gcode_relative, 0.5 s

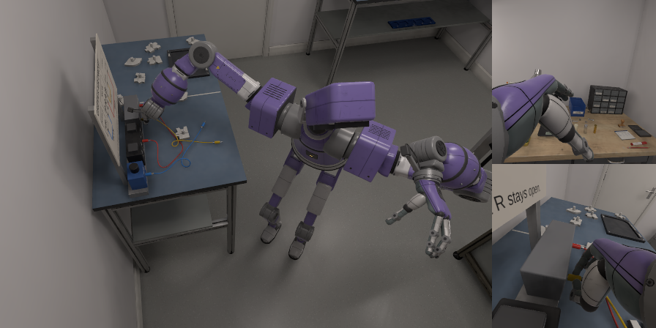R 227 -723 57, 19 -29 -94, -83 -55 1, 0, tips 13 37 105, 19 57 108, 7 45 63, -10 43 56. L 414 344 454, 77 -17 -61, -50 -76 -41, 96, tips 15 12 123, 21 -106 124, 4 -106 125, -13 -107 122. Base. Camera 899 147 1172, -52 -27 -81, -51 86 4

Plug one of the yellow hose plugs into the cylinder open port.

T1 G91 G1 X1.3 Y-2.3 Z-2.6 A0.3 B0.0 C0.5 S0.1
